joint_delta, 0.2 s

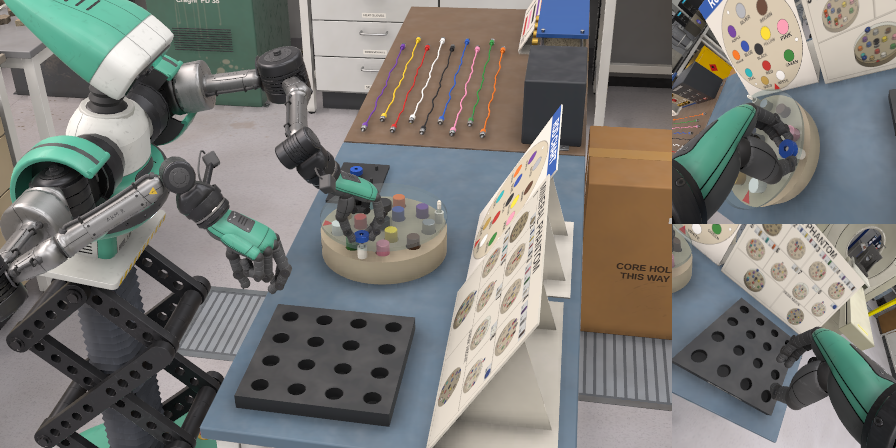R joints 103 92 -69 126 85 -80 33, 433 -343 181, 0 0 -100, 100 1 0, 31, tips 15 24 124, 23 70 125, 6 70 125, -10 40 66, -22 39 59. L joints 109 6 -94 83 66 -99 105, 541 -49 97, 0 0 -100, -86 -51 0, 19, tips 16 -29 124, 24 -64 125, 6 -63 125, -10 -40 61, -21 -40 55. Torso joints 230. Base. Camera 849 -1540 1039, -20 83 -52, 98 20 -5

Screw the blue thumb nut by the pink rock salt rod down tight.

R499500499499499502500499t500500500i500500500m500500500r500500500l500500500 L492607509609477671257485t501482494i498510497m500509496r500499498l500500498 B500500500
